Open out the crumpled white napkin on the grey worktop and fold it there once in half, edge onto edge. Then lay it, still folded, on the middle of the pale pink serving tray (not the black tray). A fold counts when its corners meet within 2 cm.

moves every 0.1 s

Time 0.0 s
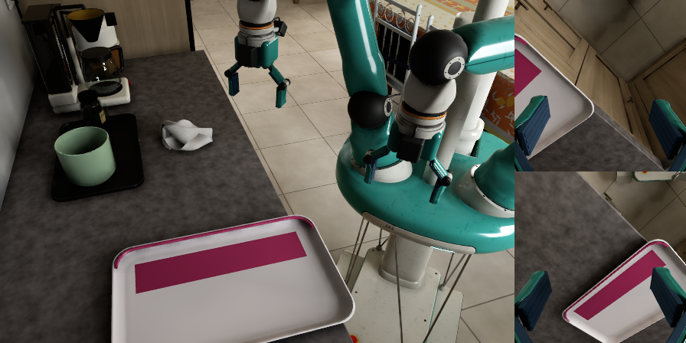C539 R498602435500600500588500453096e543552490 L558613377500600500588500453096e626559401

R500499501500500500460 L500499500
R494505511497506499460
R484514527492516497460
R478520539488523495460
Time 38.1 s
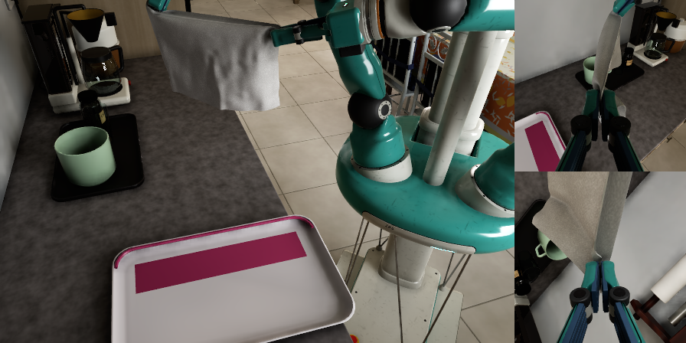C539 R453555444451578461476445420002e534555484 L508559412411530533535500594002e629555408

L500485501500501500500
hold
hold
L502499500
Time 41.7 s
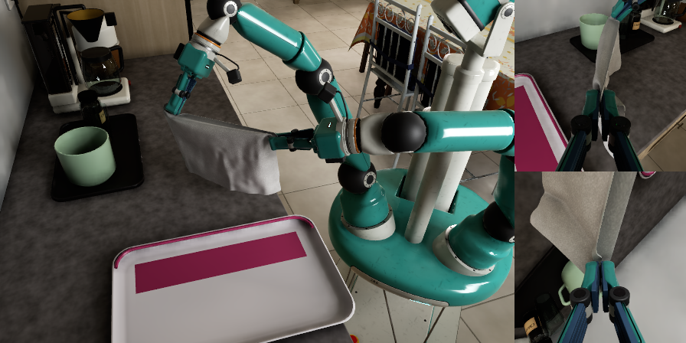C539 R453611444451578461476445420002e533612483 L508613412411530534536501593002e628611409

hold
hold
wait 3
R498500500 L500499499
R492502497496500499500 L495502494502502502500
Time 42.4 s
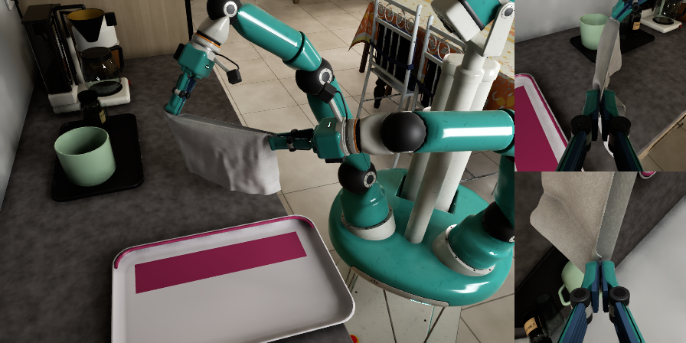C539 R452611443452578460476444420002e533611483 L507613412411530534536500593002e628611409

R486506494492499497500 L490506490503505504500
R484510492492499496500 L488510488503506506500
R486512493494500496500 L490513489503506506500
R493514498495500494500 L495514494501506502500
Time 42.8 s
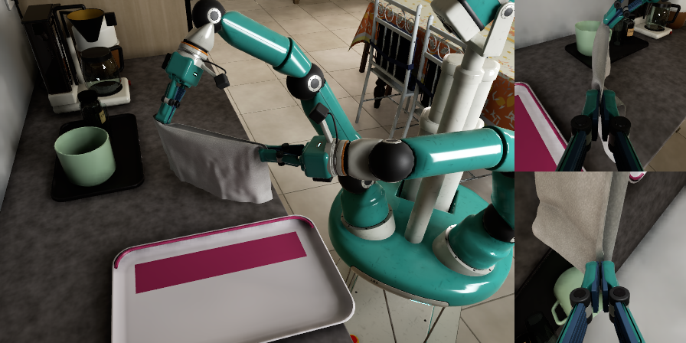C539 R447615440457576451474438426002e528614481 L502618408412523543544499590002e622615404

R498516504497501491500 L500515501498506498500
R504518512499501490500 L507517510496506499500
R510519518501501491500 L512519517495507502500
R515521525502501494500 L516521523494508504500
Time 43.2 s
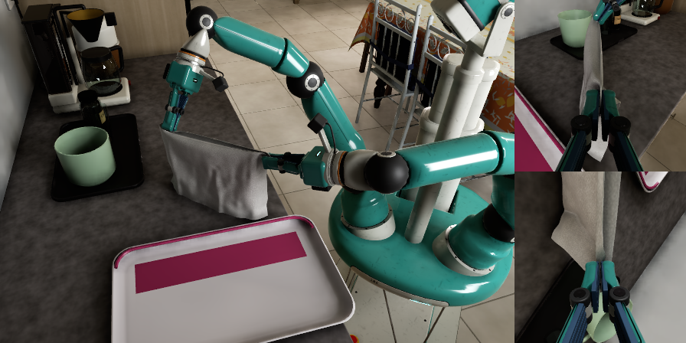C539 R449624446467580450466441427002e528614484 L505625413417525549552505585002e622615404

R517524528502501496500 L519524526493509505500
R519527530 L521527528492509505500
R521529530 L521529529491509506500
R521530531 L521530530491509507500
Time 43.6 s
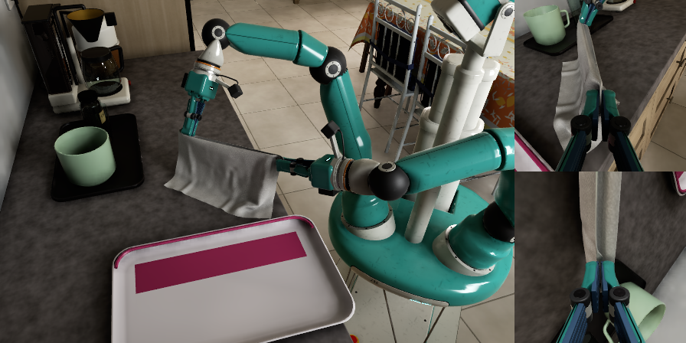C539 R456634457469581450464442427002e542609491 L512636424421525556560518578002e628612406

R521530531 L521529529491510507500
R520530530 L521529528492509509500
R520530528 L521527527494509511500
R519527527 L520526526495509512500
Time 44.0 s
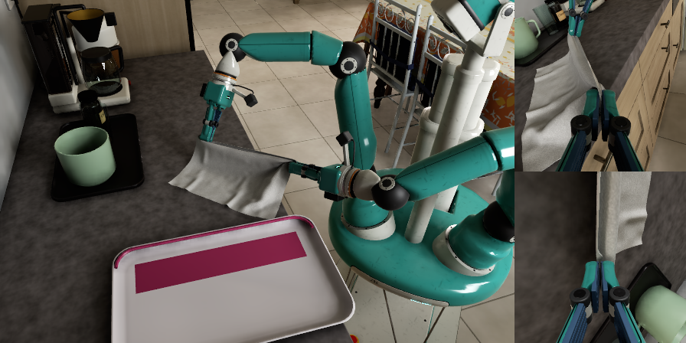C539 R466648471469581450464442427002e554605491 L521649438426521564566537565002e631610408

R518524526 L519524524495509512500
R517521523 L518521522496508512500
R515517520 L516517519496507512500
R509509512 L510510510498505508500
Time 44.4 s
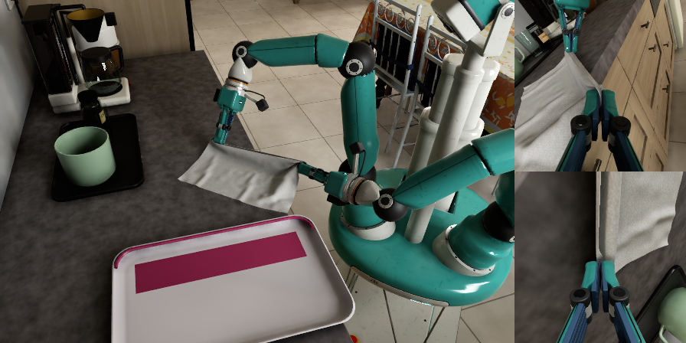C539 R472656479469581451464442427002e559604487 L527657446430514570566550556002e629611408

L504504503499502503500
hold
hold
R496493494506501497500 L499492494503497494500
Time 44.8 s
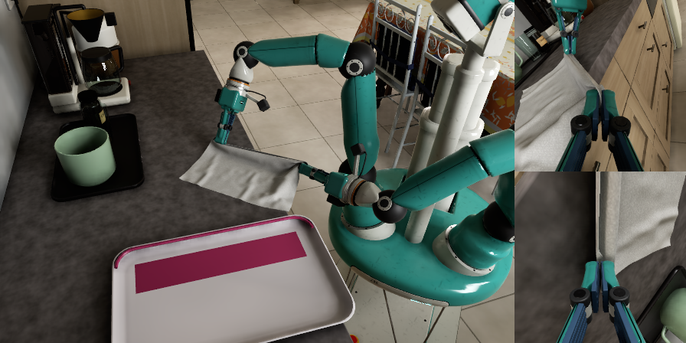C539 R473657480469582451464442427002e559604487 L528658447431513571566552554002e628611408

R493486488511502495500 L497485489505493488500
R492483485513502495500 L496483486506491486500
R491484484513502496500 L495484486507491486500
R489487482513502496500 L493486485507491486500
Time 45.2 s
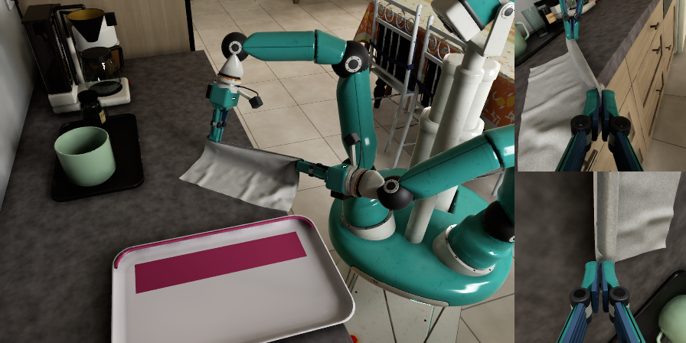C539 R469650473475592469459461418002e556605492 L525651442426521564567532567002e633609409

R488489480513502496500 L492488483507491486500
R488492479513503495500 L492491482507490487500
R488495479513503495500 L491495481508489487500
R488500479513502495500 L491499481508489487500
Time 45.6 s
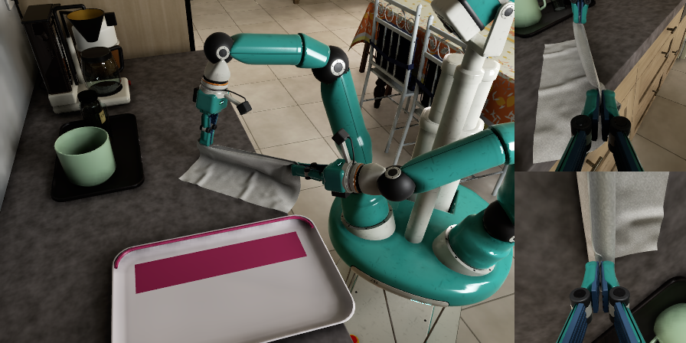C539 R465647465480597485454478414002e544608491 L522648435423529557562514577002e635609409

R489503480513502496500 L492504482508489487500
R489506481513502496500 L492507483508489487500
R490508482513502496500 L493508484509489488500
R491510484513502495500 L493510486510491490500
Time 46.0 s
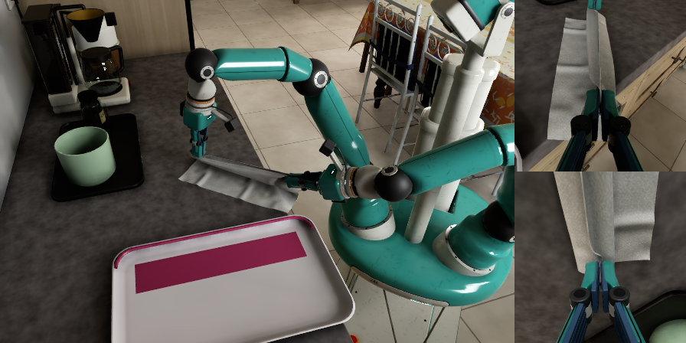C539 R460650456488599507451500413002e531613482 L518651427421537548548490587002e633610408

R493510486513502495500 L495510488511493492500
R494510489513502496500 L496509490511494493500
R495509491513502496500 L497508492511494493500
R495509492513501495500 L497508493512494493500
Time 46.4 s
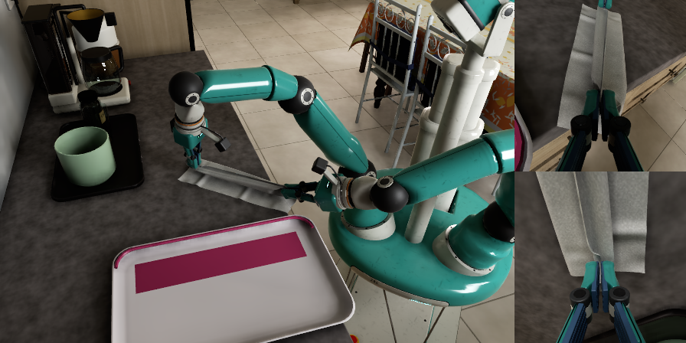C539 R458655451495597525450520416002e521619471 L516656423421538547539471588002e630611406

R496509493512501495500 L497507493511495494500
R497506495507501498500 L499505496507497496500
R499501499
R501498501500500500500
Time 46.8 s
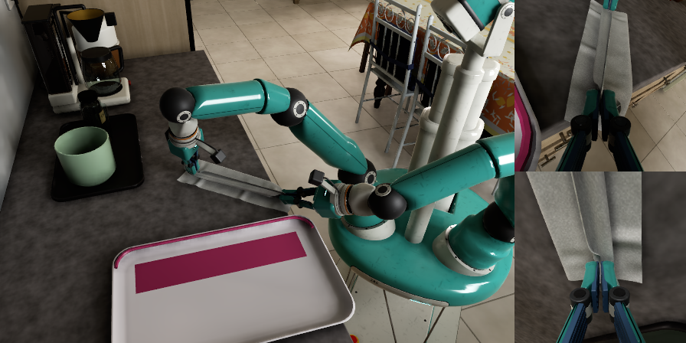C539 R457657450499594534450529419002e517623465 L515658422421538548534462586002e628612405

L501498500
hold
hold
R500499501500500500528
hold
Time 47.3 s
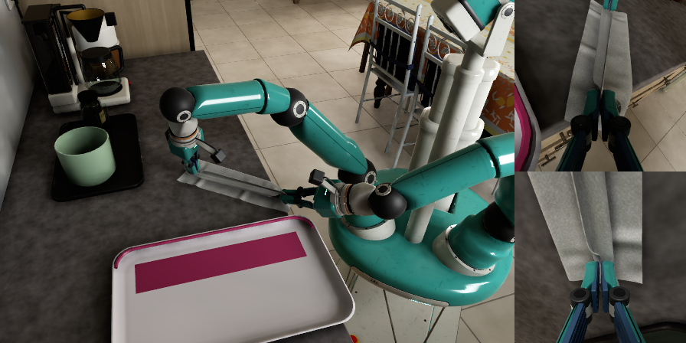C539 R457657449499594534450529418002e516623465 L515658422421538548534462586002e628612405

hold
hold
hold
hold
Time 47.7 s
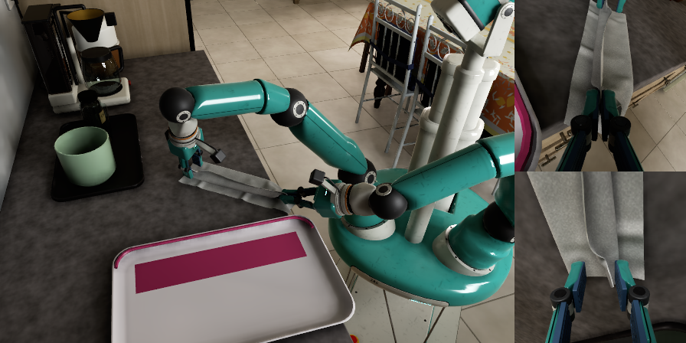C539 R457657450499594534450529419030e516623465 L515658422421538548534462586002e628612405

hold
hold
R499496500
R497486497496497500500
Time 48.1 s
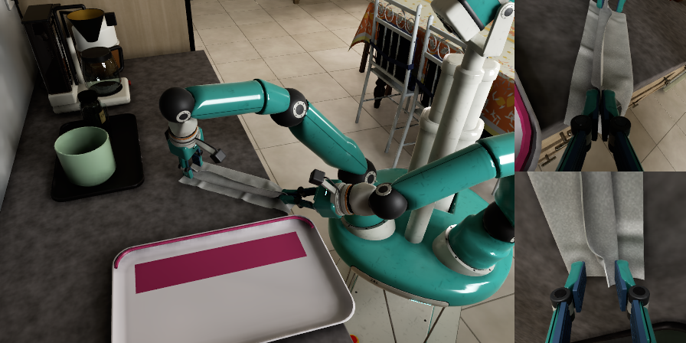C539 R457656450499594534450529419030e516624464 L515658422421538548534462586002e628612405

R496477495492493500500
R498478496491484499500
R500486498493475497500
R502490499493471497500
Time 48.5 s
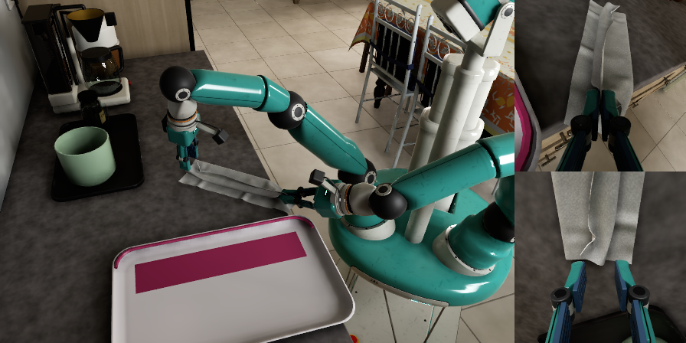C539 R456649448495597522471520406030e516624464 L515658422421538548534462586002e628612405

R503492500493471497500
R504493501493471497500
R504495501494470497500
R504497501496470497500
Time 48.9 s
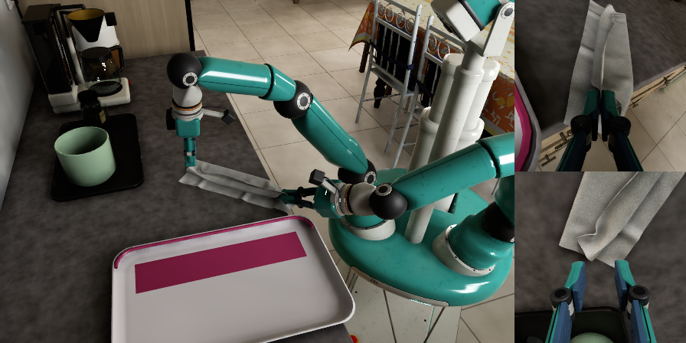C539 R457646448493599509515510402030e520620470 L515658422421538548534462586002e628612405

R504498500498470497500
R503500501498470496500
R503501501499470496500
R503502501499470497500
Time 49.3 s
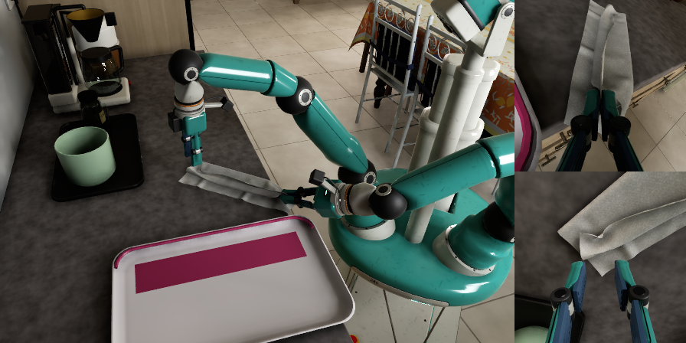C539 R458647448495600504557506418030e521619472 L515658422421538548534462586002e628612405

R504502501499470497500
R504503502499470497500
R503503502499472497500
R502501501499482498500
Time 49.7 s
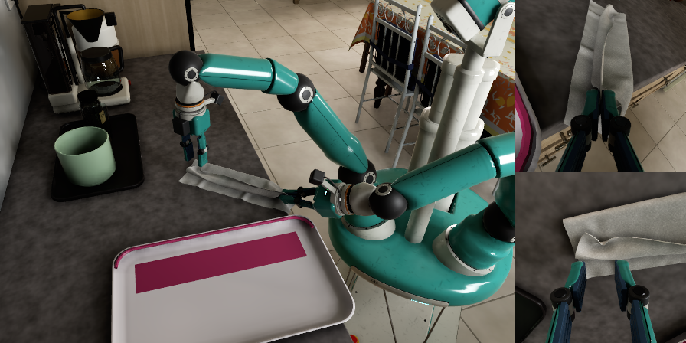C539 R460649448499600501587502450030e521618474 L515658422421538548534462586002e628612405

hold
hold
hold
hold
hold
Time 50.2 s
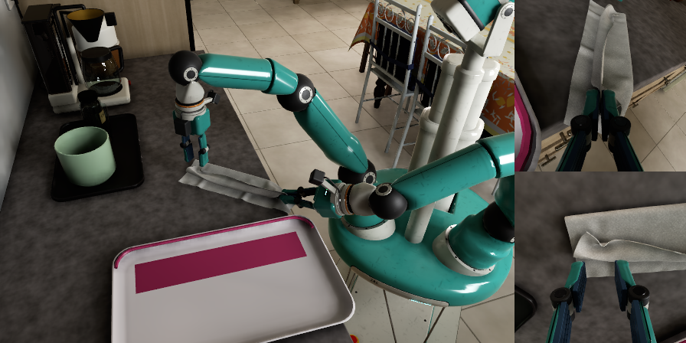C539 R460649448499600500589501455030e521618474 L515658422421538548534462586002e628612405

R512505508500500500529 L500499500501499499500
R523511515
R526512518 L501498501501499499500
R522514516 L500498500502498498500
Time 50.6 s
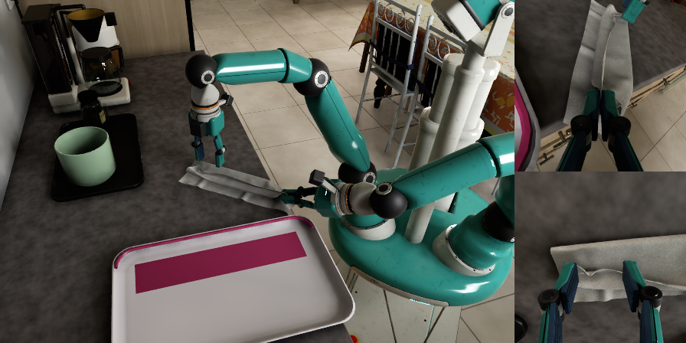C539 R469654454499600500590501455053e531613482 L515658422421538547532460586002e628612405

R514515511 L499498499506496495500
R508512506 L499498499509494493500
R502507501 L499498499511493492500
R498503496 L499499499511493492500
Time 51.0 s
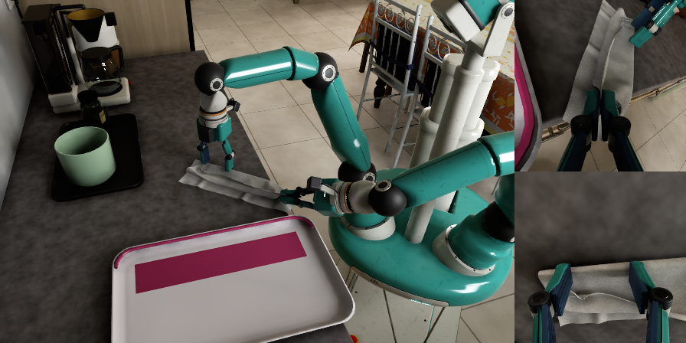C539 R471659456499600500589501455059e536610486 L515657421421540546519446582002e628612405

R493501490 L500499499511492492500
R488500485 L500498499511492492500
R485499481 L499498499510492492500
R484499479 L499498499510493492500
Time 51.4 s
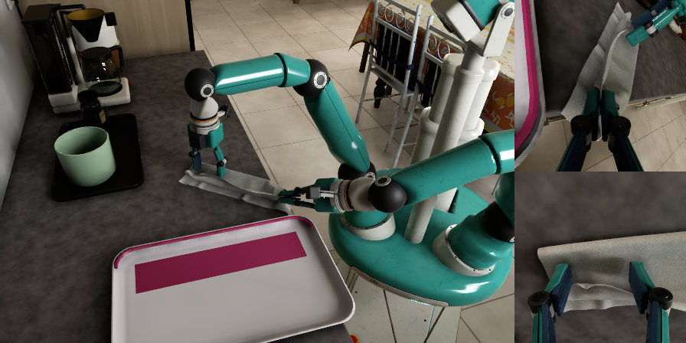C539 R466659449499600501590501455059e531613482 L514657421420543543503432573002e629612406

R484500479 L499499499511493493500
R485500480 L499499498511492493500
R487500482 L499499499511492492500
R489498485 L500498499510493493500
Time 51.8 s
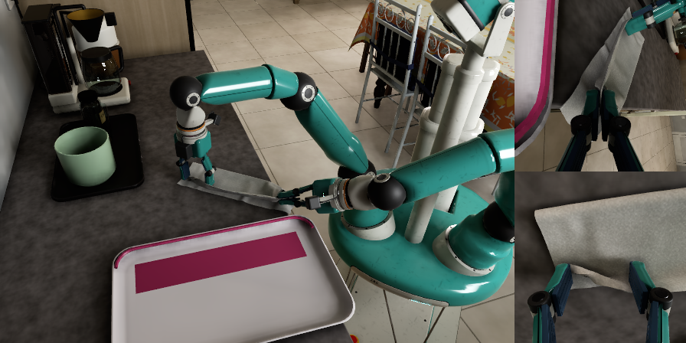C539 R460659441500600501590501455059e523618474 L514657420420544541487421560002e629612406

R492492492 L500498499506495496500
R495485499 L500498500
R500480508
R503480515
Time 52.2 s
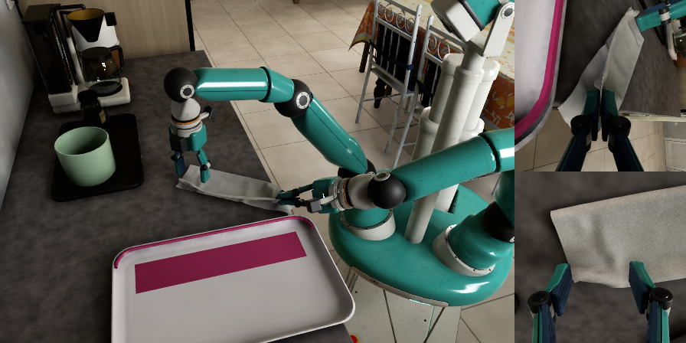C539 R458653441499600500590501455059e519620470 L514657420420545540484419557002e629611407

R505484519
R505489517
R503495510
hold
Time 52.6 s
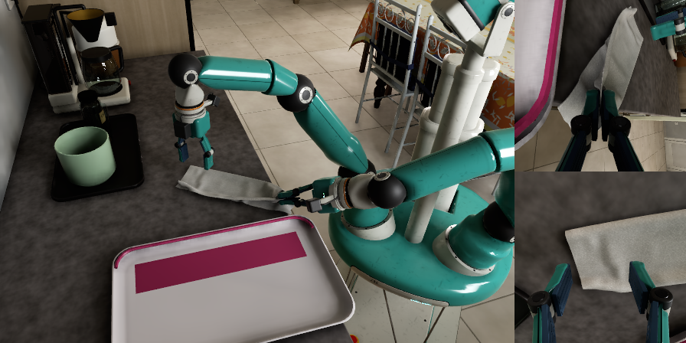C539 R460650447499600500589501455059e521618474 L514657420420545540484420557002e629611407

hold
hold
R501508498500496500487
R502518495500492500500
R502520495500492499500
